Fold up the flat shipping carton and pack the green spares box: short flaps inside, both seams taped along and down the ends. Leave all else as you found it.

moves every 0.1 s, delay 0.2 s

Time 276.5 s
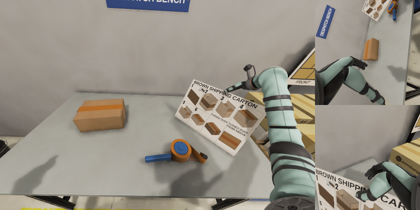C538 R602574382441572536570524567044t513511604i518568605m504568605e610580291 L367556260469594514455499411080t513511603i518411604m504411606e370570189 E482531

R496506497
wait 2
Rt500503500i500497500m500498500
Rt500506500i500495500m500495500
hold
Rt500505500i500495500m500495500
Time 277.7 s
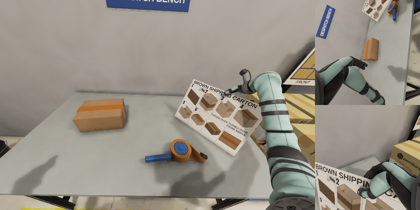C538 R600578381441572536570524567029t513518604i518559605m504560605e610584289 L367556260469594515455499411080t513511603i518411604m504411606e370570189 E482531

Rt500504500i500495500m500496500
Rt500504500i500495500m500496500
Rt500504500i500495500m500496500
Rt500504500i500495500m500496500
Rt500505500i500495500m500496500
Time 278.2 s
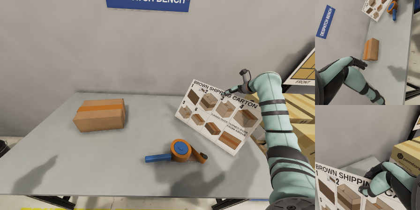C538 R600578381441572536570524567017t513524605i518552605m504555605e610584289 L367556260469594515455499411080t513511603i518411604m504411606e370570189 E482531

Rt499505500i500495500m500496500
Rt499505500i500494500m500495500
Rt500505500m500495500
Ri500497499m500495500
Rt500500499i500498499m500495500
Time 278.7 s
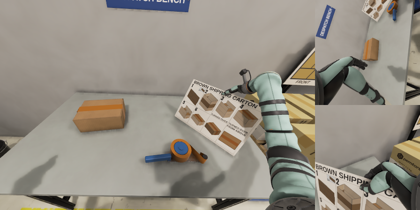C538 R600578381441572536570524567004t513530605i518545606m504549605e610584289 L367556260469594515455499411080t513511603i518411604m504411606e370570189 E482531

Rt500508497i499493497m500499499
Rt502521491i499486494m500496497
R500498499t504533483i498480490m500493495
Rt505535481i498479489
R500496499
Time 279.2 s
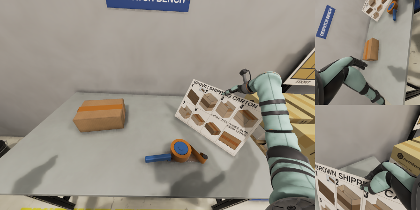C539 R600578381441572535570524567000t513530605i516542605m504542603e610584289 L367556260469594515455499411080t513511603i518411604m504411606e370570189 E482531

R500488499t504533482i498478488
R500479499
R499475498m501494496
R497473496
R494471492m500491495
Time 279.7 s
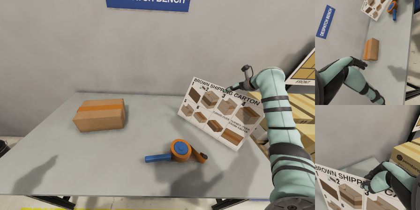C539 R599572381441572535570524567000t512533604i518542605m503543604e610581290 L367556260469594514455499411080t513511603i518411604m504411606e370570189 E482531

R491469488e503486503
R488468487t507531483i498481489m500489494
R486468487500500500500
R486468485
R488470485
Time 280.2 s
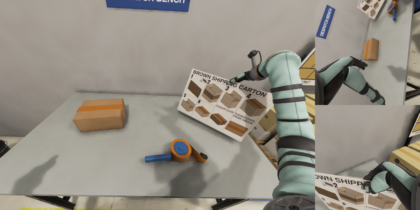C539 R595557376441572536570524567000t510533604i517541605m501544604e612572292 L367556260469594514455499411080t513511603i518411604m504411606e370570189 E482531

R493481490
hold
hold
hold
hold
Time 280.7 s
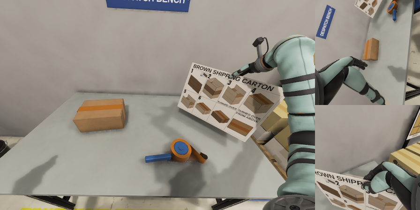C538 R590548372441573536570524567000t510533604i517541605m501544604e615564291 L367556260469594515455499411080t513511603i518411604m504411606e370570189 E482531

R486495492500496500500
R471493486500492500500e499500501
R466494485500490500500t508532482m503489493e497500504
R464495486500489500500e497499504
R462495485500488501500e497496505
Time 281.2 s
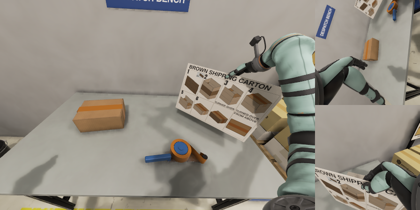C538 R582547368439572531565523572000t510533604i517541605m501544604e615564291 L367556260469594514455499411080t513511603i518411604m504411606e370570189 E482531

R461494484500487501500e496496506
R458496484500487500500e494497508
R455497483500486500500e491498511
R452497482500485501500e489499513
R451496482500486501500e487497515
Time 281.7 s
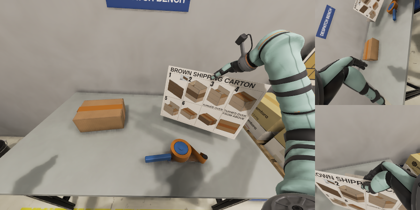C539 R560546360434573517547523585000t511533604i517541605m504544603e613562293 L367556260469594514455499411080t513511603i518411604m504411606e370570189 E482531

R451496481500487501500e484496517
R451497480500487501500t509531483e482497518
R451497480500488501500e479497519
R451497479500489501500e478496519
R451497478500490501500e474496520
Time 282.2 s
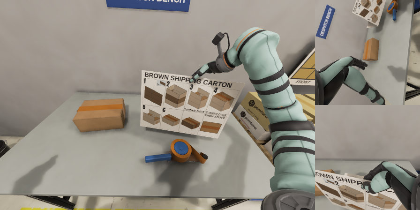C539 R533545349431573500524524594000t511533604i517541605m504544603e606560301 L367556260469594514455499411080t513511603i518411604m504411606e371570189 E482531

R451498478500491501500e470497521
R451497479500491501500e469495520
R450497479500492501500e464495520
R449497479500492500500e460495520
R449496479500492500500e457494518
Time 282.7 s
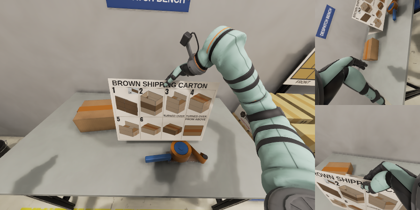C539 R506545338432572487507524597000t512533604i517541605m504544603e592557312 L367556260469594514455499411080t513511603i518411604m504411606e371570189 E482531

R449495479500493501500e456495515
R451495480500494501500e455494511
R453497481500495501500e456496508
R454498481501496501500e458497506
R457500481e458497503
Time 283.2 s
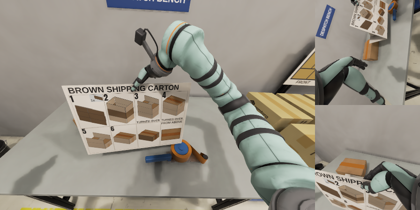C538 R478544327435573478495524597000t512533604i517541605m504544603e569553321 L367556260469594514455499411080t513511603i518411604m504411606e371570189 E482531

R458501482500499501500
R460501484t509532482i498481490m500488493
R461501485500501501500
R462501486501502501500e461498493
R463501486501503501500e461499491
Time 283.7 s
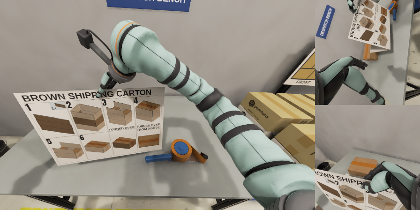C539 R454546318435573476492524597000t512533604i518542605m504544603e547550322 L368556260469594514455499411080t513511603i518411604m504411606e371570189 E482531

R463502486500503501500
R464503486500503501500
R469507488501503501500
R475511491501503501500
R482516494500503501500
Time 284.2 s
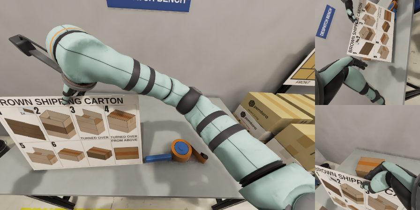C539 R432549311434573480497524597000t513533604i518542605m503543603e527547317 L368556260469594514455499411080t513511603i518411604m504411606e371570189 E482531

R488520496
R492521498500502501500
R494520498501502500500
R498517499501502500500
R500514499
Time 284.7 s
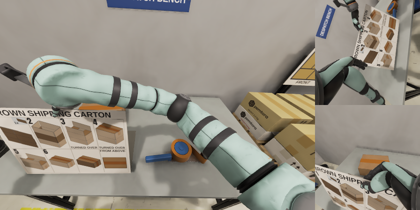C539 R423560309433572483501524597000t513533604i518542605m503543603e519552314 L368556260469594514455499411080t513511603i518411604m504411606e371570189 E482531

R502511500
R503510501e500512499
R503508504
R502505507
R502503510
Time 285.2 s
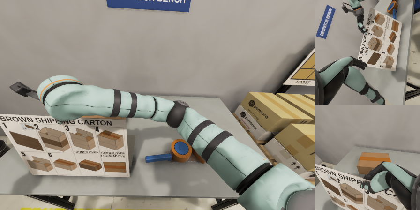C539 R423568309433572484502524597000t513533604i518542605m503543603e519558313 L368556260469594515455499411080t513511603i518411604m504411606e371569189 E482531

R503503512
R503504513
R503504513
R503504514t507531482m501488492
R502504514
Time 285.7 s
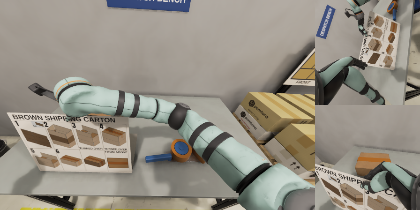C539 R423571316433572484502523597000t513533604i518542605m503543603e521561314 L368556260469594515455499411080t513511603i518411604m504411606e371570189 E482531

R502505512
R502505511
R501506510t505530483i498479489
R501505510
R502504511
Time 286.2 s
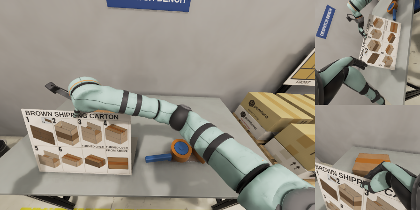C539 R423575324433572484502524597000t514534604i518543606m504542603e523564314 L368556260469594515455499411080t513511603i518411604m504411606e371570189 E482531

R502504510
R502502505
hold
hold
hold
